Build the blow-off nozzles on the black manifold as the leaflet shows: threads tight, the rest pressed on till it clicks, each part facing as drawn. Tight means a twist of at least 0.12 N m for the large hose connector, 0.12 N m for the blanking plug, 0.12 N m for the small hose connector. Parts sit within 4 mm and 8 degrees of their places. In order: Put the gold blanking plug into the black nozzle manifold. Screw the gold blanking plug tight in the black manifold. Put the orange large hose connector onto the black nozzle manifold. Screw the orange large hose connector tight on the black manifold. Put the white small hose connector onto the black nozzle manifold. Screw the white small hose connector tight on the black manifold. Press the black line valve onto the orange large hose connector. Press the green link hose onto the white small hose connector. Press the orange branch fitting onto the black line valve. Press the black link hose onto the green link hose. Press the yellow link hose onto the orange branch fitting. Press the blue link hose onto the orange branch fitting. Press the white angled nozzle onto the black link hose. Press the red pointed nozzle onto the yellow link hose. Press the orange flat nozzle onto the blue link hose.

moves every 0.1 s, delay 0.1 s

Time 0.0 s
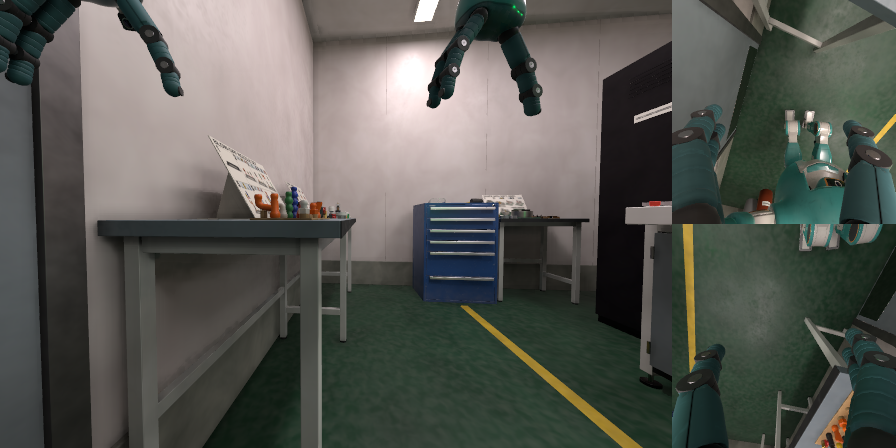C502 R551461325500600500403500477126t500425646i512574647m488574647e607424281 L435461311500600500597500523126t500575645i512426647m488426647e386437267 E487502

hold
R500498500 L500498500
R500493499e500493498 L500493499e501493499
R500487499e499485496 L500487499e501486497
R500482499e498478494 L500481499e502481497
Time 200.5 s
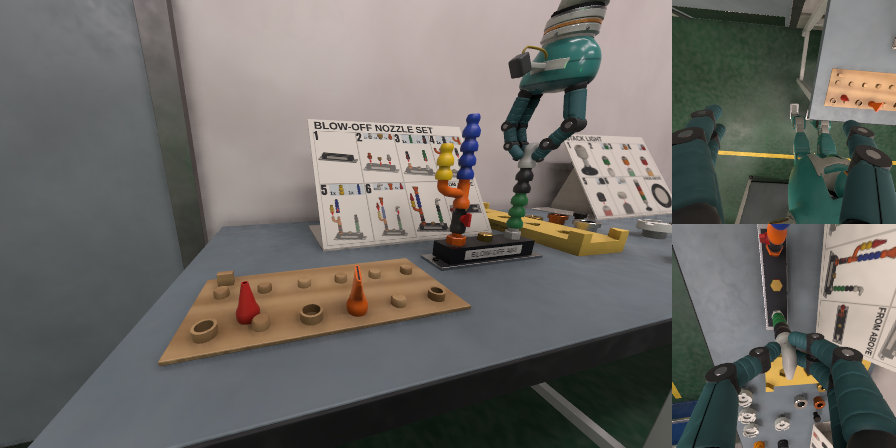C515 R582495348500599513472487595007t500488645i512513646m488513647e625447280 L417457297500600500596500528126t500575645i512426647m488426647e384427236 E484515

R500500500
hold
R500501501500500500500
hold
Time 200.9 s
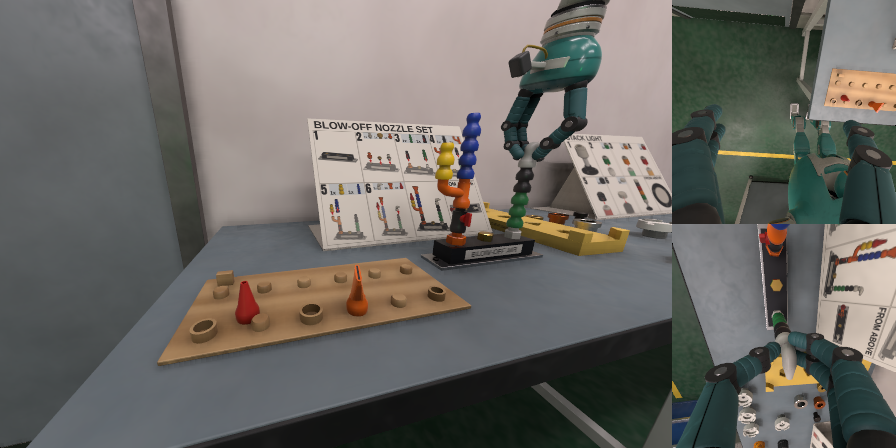C516 R582495348500599513472488595007t500488645i512513646m488513646e625447280 L417457297500600500596500528126t500575645i512426647m488426647e384427236 E484515

hold
hold
R500500500
R500499500
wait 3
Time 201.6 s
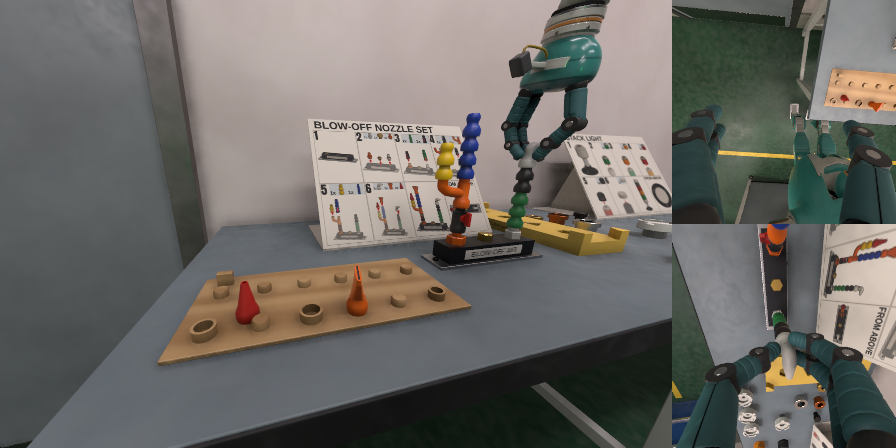C515 R582495348500599513472488595007t500488645i512513646m488513647e625447280 L417457297500600500596500528126t500575645i512426647m488426647e384427236 E484515

Rt500510496i500490496m500488495
R500500500t500499500i500500501m500500501
Rt500498500i500502500m500502500
Rt500498500i500503500m500503500
Rt500497499i500504499m500504499
R500499500t500492500i500508500m500508500
R499488500t500487500i500511500m500511499
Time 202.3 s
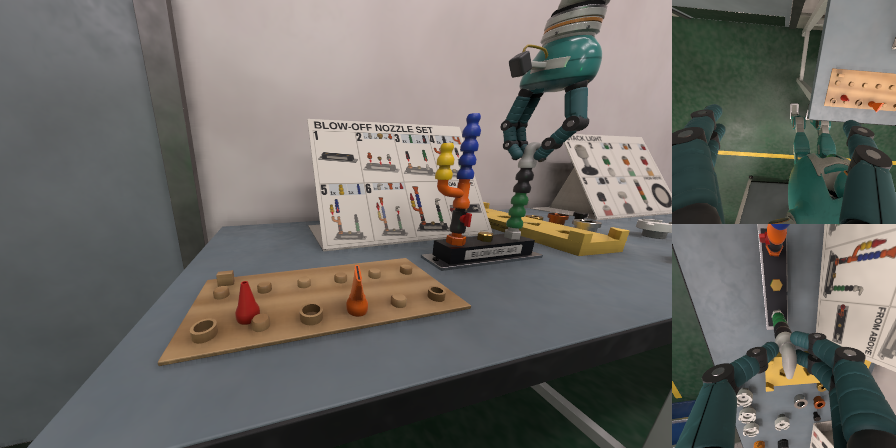C515 R582495348500599513472488595013t500485645i512515646m488516647e625447280 L417457297500600500596500528126t500575645i512426647m488426647e384426236 E484515

R499474500t500490501i500508501m500508500
R500462499
R500454499i500501500m500501500
R499451499
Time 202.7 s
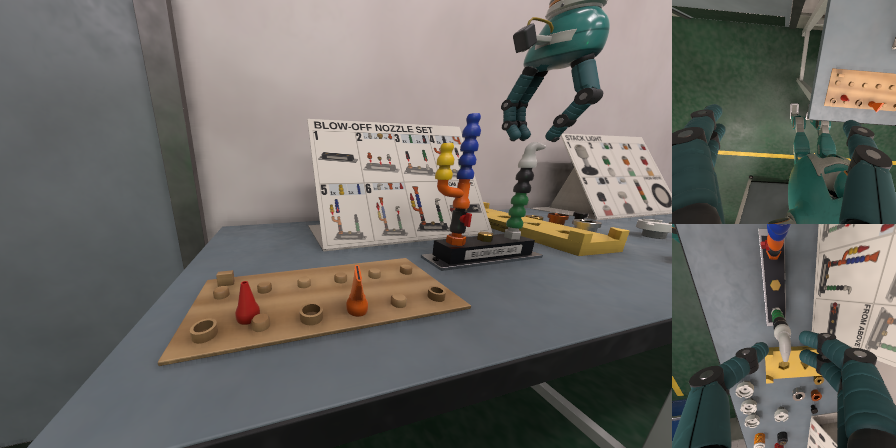C515 R582484348500599513472487595034t500474645i512525647m488525646e624446281 L417457297500600500596500528126t500575645i512426647m488426647e384426236 E484515

R494453498
R481465492499501499500
R467481486498501499500e486492513
R460500483498501500500
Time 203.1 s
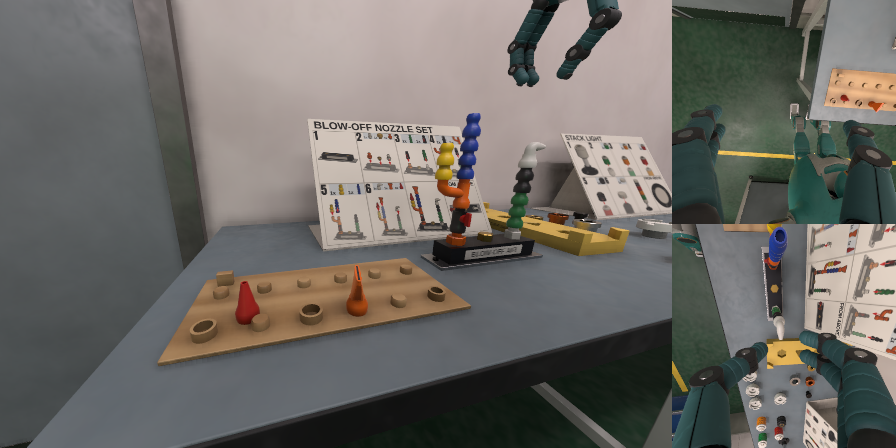C515 R578465346500599513472488595034t500474645i512525647m488525646e618443287 L417457297500600500596500528126t500575645i512426647m488426647e384426236 E484515

R458514482
R458521483498501500500
R459522483
R458522482498501501500
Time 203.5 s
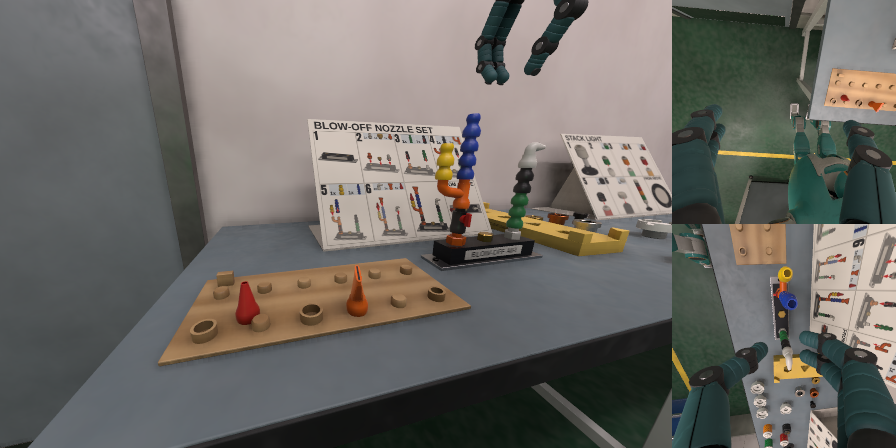C515 R560469338501599510474490596034t500474645i512525647m488525646e614443291 L417457297500600500596500528126t500575645i512426647m488426647e384427236 E484515

R457522482
R457522481498500501500e482502516
R458522480e480501516
R458522480498501501500e476503518
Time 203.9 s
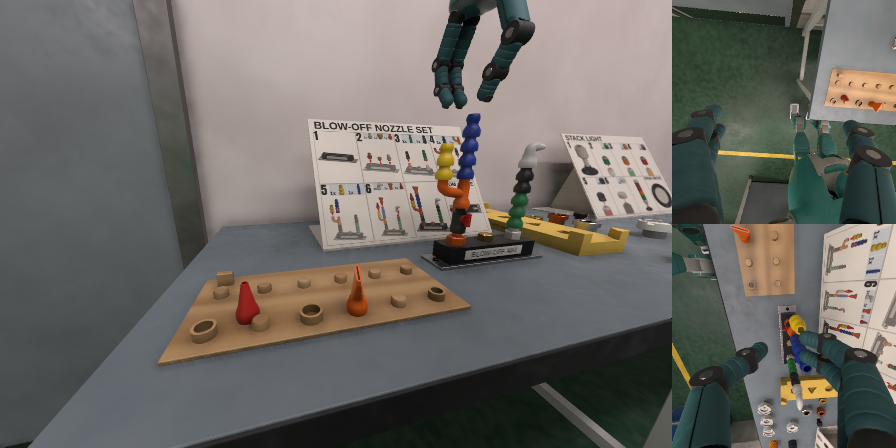C515 R541479330501600508475492596034t500474645i512525647m488525646e607444298 L417457297500600500596500528126t500575645i512426647m488426647e384427236 E484515

R457523481e471505520
R457523482499501500500e469505520
R457524482498501500500e466507520
R456524482e465507518
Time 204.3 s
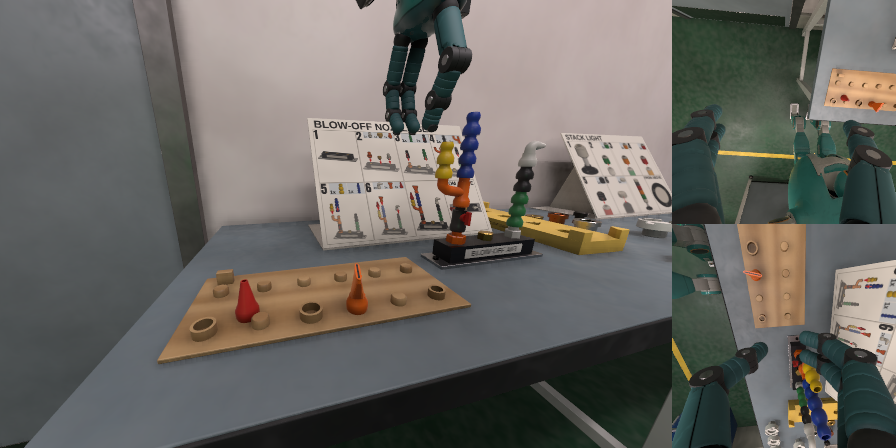C516 R522489321501600506476494597034t500474645i512525647m488525646e594446307 L417457297500600500596500528126t500575645i512426647m488426647e384426236 E484515

R456525482498501501500
R456522483
R457523483499500501500
R458523482499500501500
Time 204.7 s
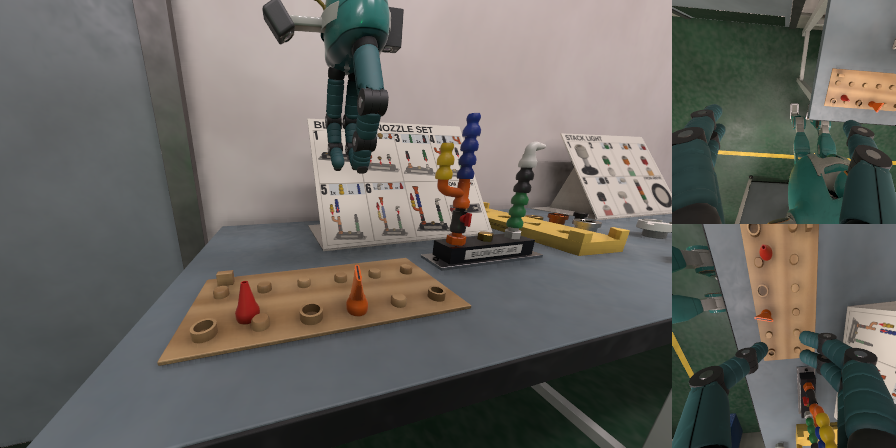C515 R503499313501600503477497597034t500474645i512525647m488525646e577449314 L417457297500600500596500528126t500575645i512426647m488426647e384426236 E484515

R459523482499501500500
R460524482498501501500
R463526482
R475528488499501501500e473511500
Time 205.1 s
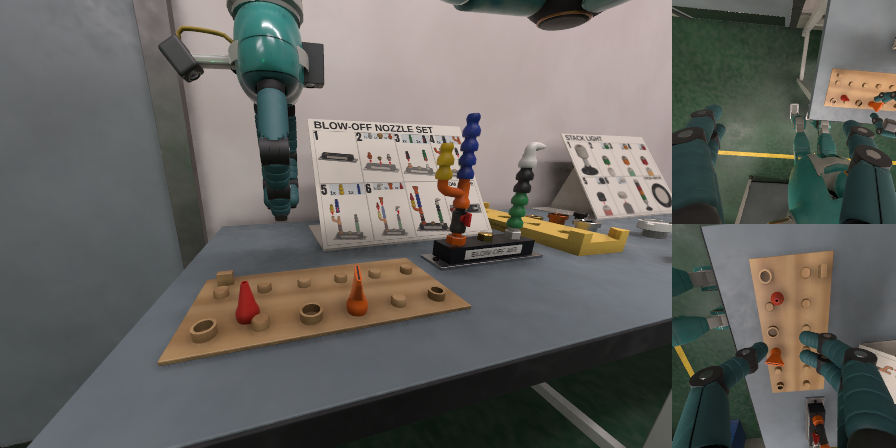C515 R485510304501600501478499598034t500474645i512525647m488525646e558455317 L417457297500600500596500528126t500575645i512426647m488426647e384426236 E484515

R487529494e486512500
R495524498
R499518500
R500509500
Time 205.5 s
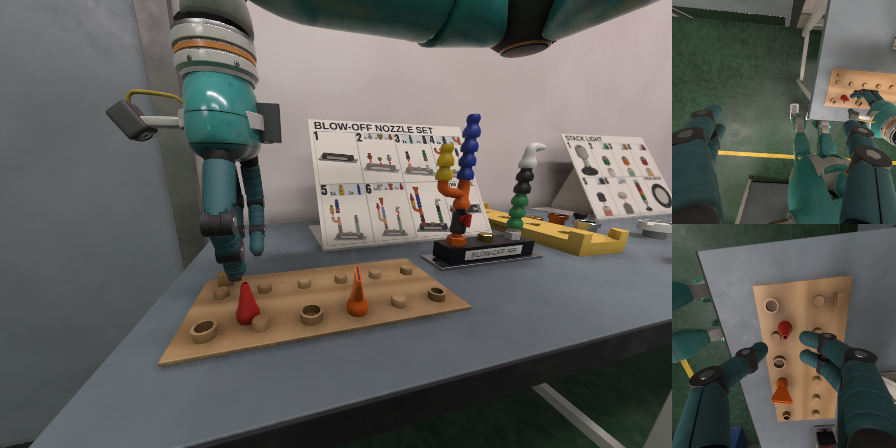C515 R477522301500600500479500598034t500474645i512525647m488525646e550461317 L417457297500600500596500528126t500575645i512426647m488426647e384427236 E484515

hold
R500500500
R500500500
R500501500
R500507499t500504499i500497499m500498499
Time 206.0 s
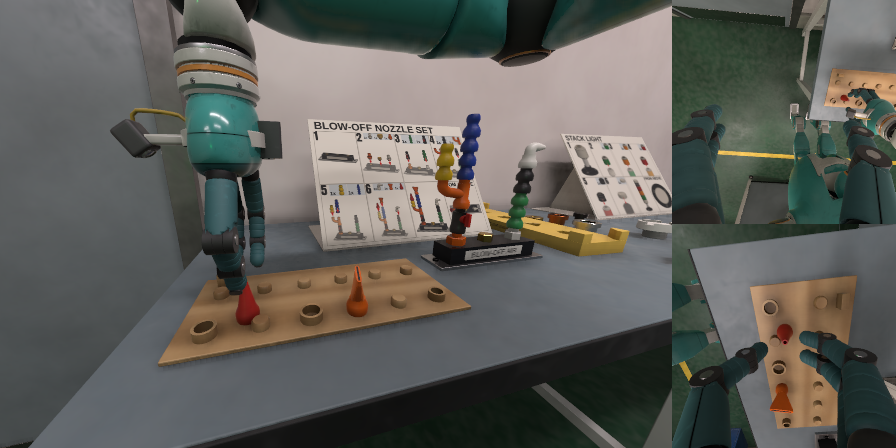C515 R477524301500600500479500598034t500474645i512525647m488525646e550463317 L417457297500600500596500528126t500575645i512426647m488426647e384427236 E484515

R500515499t500502500i500498500m500498500
R500518500t500504499i500497500m500497500
R500517500t500508498i500494499m500494499
R500513500t500500501i500501500m500500501
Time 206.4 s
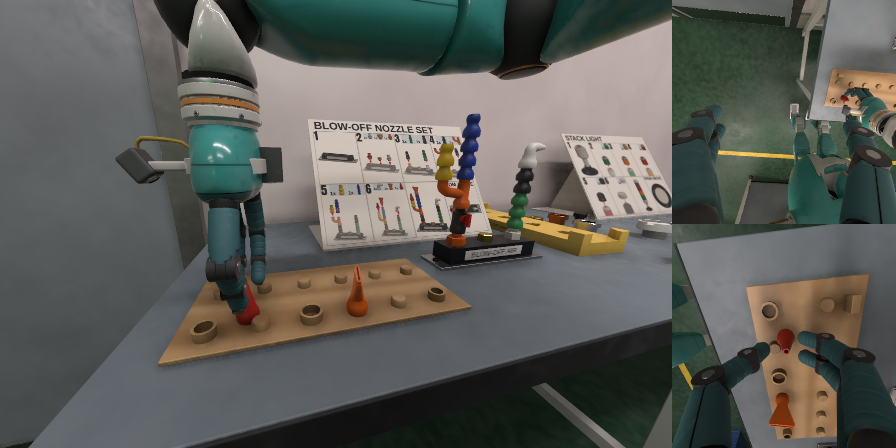C515 R477530301500600500479500598029t500477645i512522646m488523646e550466318 L417457297500600500596500528126t500575645i512426647m488426647e384427236 E484515

R500510500t500498501
R500505500i500503501m500503501
hold
hold
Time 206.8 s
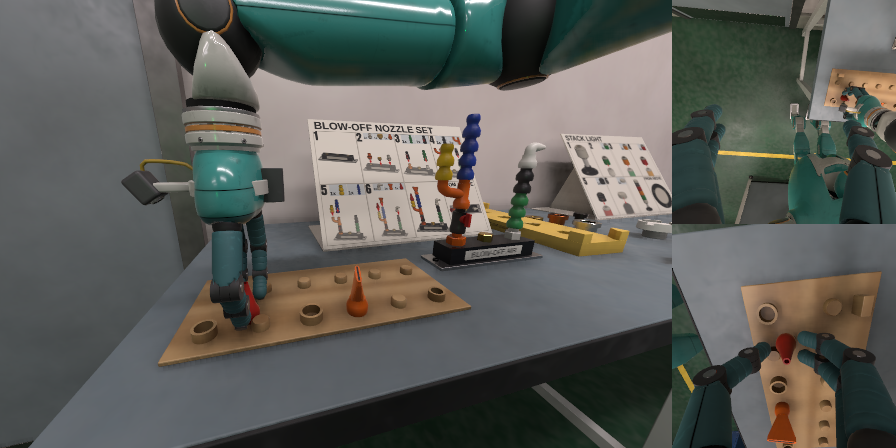C515 R477534301500600500479500598030t500476645i512523647m488523647e550468318 L417457297500600500596500528126t500575645i512426647m488426647e384427236 E484515

Rt500504500i500496500m500495500
R500500500t500505500i500495500
Rt500505500i500495500m500495500
Rt500505500i500495500m500494500
Rt500505500i500495500m500494500
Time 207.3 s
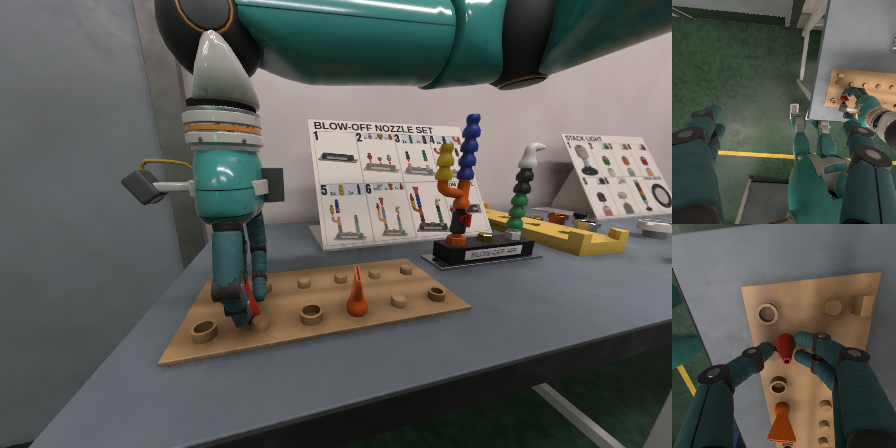C515 R477534301500600500479500598020t500481645i512519647m488518647e550468318 L417457297500600500596500528126t500575645i512426647m488426647e384427236 E484515

Rt500505500i500495500m500494500
Rt500505500i500495500m500494500
Rt500500499i500495500m500499500
Rt500502499i500499499m500497499
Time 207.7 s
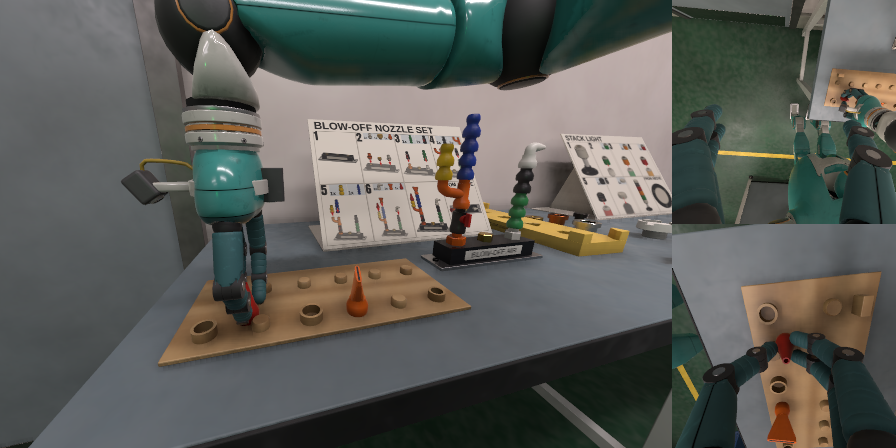C515 R477534301500600500479500598012t500485646i512514647m488514648e550468318 L417457297500600500596500528126t500575645i512426647m488426647e384427236 E484515

R500501501t500511495i500493497m500491496
R500499501t500521491i500487494m500485493
R502488501
R506477504t500517492
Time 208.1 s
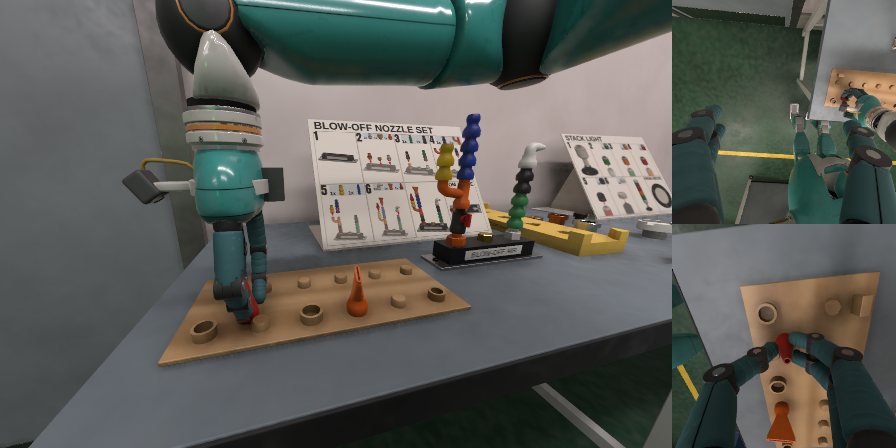C515 R477533301500600500479500598009t500487645i512513647m488513647e550468318 L417457297500600500596500528126t500575645i512426647m488426647e384427236 E484515

R518472510i500486494m500485494
R532471516501500500500
R538471520t500516493e541479498
R539471521501500500500
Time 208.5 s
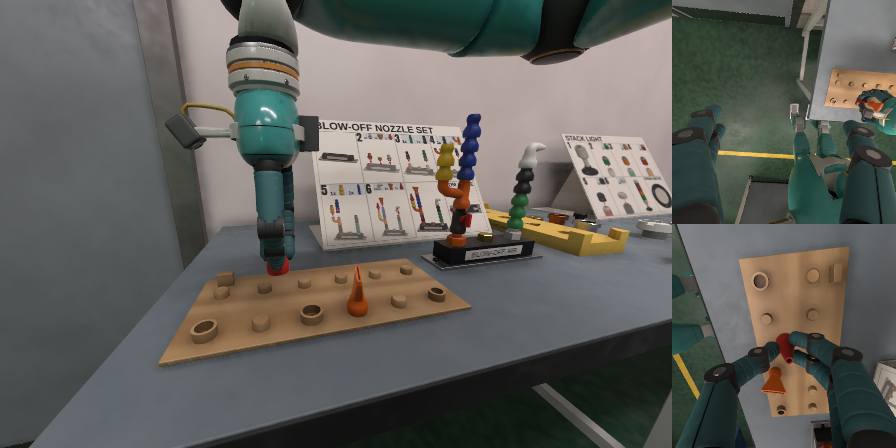C515 R487521306499600501479499598009t500487645i512514647m488513647e559462318 L417457297500600500596500528126t500575645i512426647m488426647e384427236 E484515

R538471520t500518491i500484492m500482492
R537470520502500500500t500517492i500484493m500483492
R538470522t500515493i500485494m500484493
R539470522501500499500
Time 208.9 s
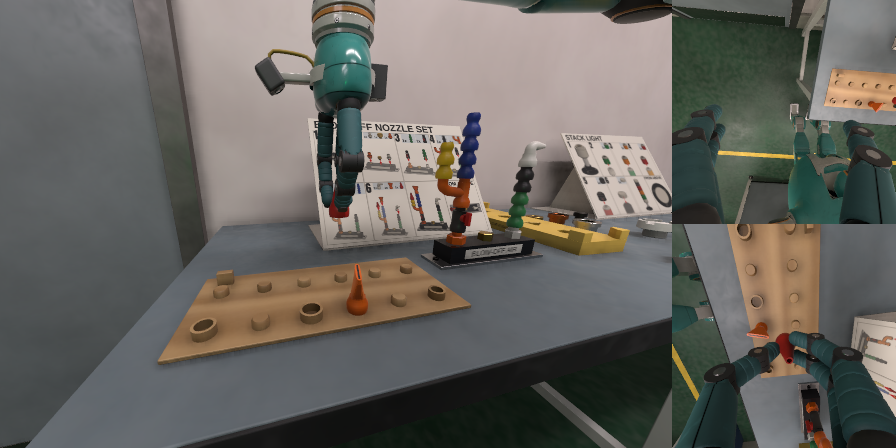C515 R504507316498600504479496598009t500487645i512513647m488513647e577454315 L417457297500600500596500528126t500575645i512426647m488426647e384426236 E484515

R540470522501500499500
R540470522502500500500
R539470522e529487482
R538471522501500500500
